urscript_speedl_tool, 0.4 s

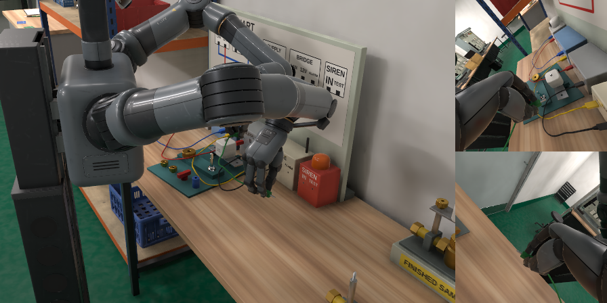R 91 545 903, 0 100 0, -70 0 -72, 6, tips 18 35 123, 24 57 125, 6 58 124, -14 43 56. L 39 565 1252, -1 100 0, 75 0 -66, 6, tips 17 -36 123, 24 -58 125, 6 -58 124, -14 -43 56. Base. Camera 747, 1 45 89, 100 -2 0

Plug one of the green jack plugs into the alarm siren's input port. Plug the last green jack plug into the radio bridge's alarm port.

speedl(in_tool([0.168, -0.103, 0.054, 0.01, 0.00, 0.29]), a=5) # right
rq_move(255) # right
set_thumb([0.000, 0.000, 0.000]) # right
set_index([0.000, 0.000, 0.000]) # right
set_middle([0.000, 0.000, 0.000]) # right
set_ring([0.000, 0.000, 0.000]) # right
speedl(in_tool([0.060, 0.155, 0.101, -0.01, 0.13, 0.35]), a=5) # left
rq_move(255) # left
set_thumb([0.000, 0.000, 0.000]) # left
set_index([0.000, 0.000, 0.000]) # left
set_middle([0.000, 0.000, 0.000]) # left
set_ring([0.000, 0.000, 0.000]) # left
set_base([0.000, 0.000, 0.000])
